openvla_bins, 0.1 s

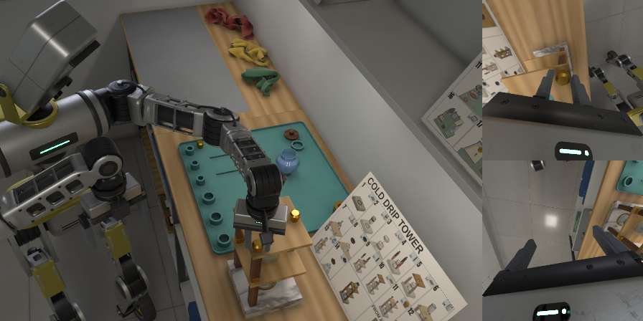R -262 145 1053, -4 72 69, 77 -42 48, 110. L 38 190 1123, -4 72 69, -99 -13 9, 34. Base. Camera 1205, 4 -72 -69

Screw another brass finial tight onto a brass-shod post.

128 128 128 128 128 128 255 128 128 128 128 128 128 0 128 128 128
